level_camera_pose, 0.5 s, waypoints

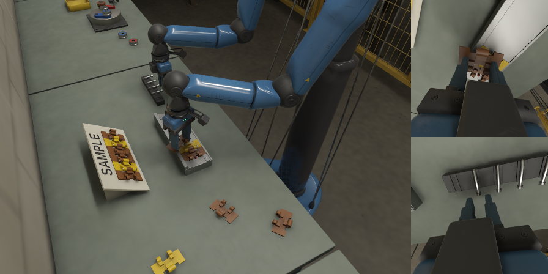R -169 748 1036, 0 100 0, -46 0 89, 24. L -78 715 685, 0 100 0, 64 0 77, 43. Base. Camera 797, 0 71 70, 100 0 0
R458687509500600500454500589024 L480679421500600500564500577043 B500500500

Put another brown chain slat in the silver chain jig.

L482681434500600500588500548032
